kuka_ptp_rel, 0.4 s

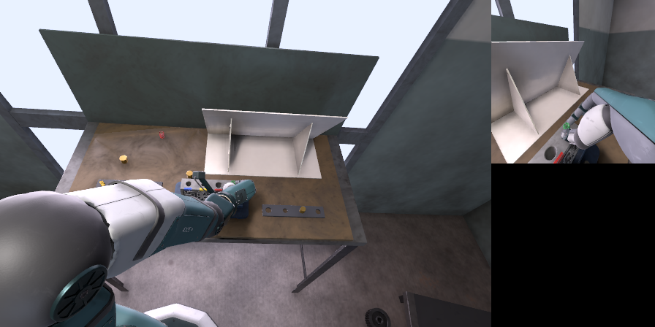R joints 16 9 143 -26 56, 522 -97 980, 57 36 -74, 53 -85 0, 4, tips 15 33 124, 16 60 126, 7 45 63. Torso joints 610. Base. Camera 123 -174 1638, 59 8 -80, 25 -96 9

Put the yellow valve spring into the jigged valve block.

PTP_REL {A1 -0.01, A2 -4.53, A3 -0.75, A4 5.30, A5 0.00}
GRIP(11.1)
SET_thumb({thumb_x -0.2, thumb_y -3.2, thumb_z 0.1})
SET_index({index_x -0.1, index_y 3.3, index_z -0.1})
SET_middle({middle_x 0.1, middle_y -2.4, middle_z 7.3})
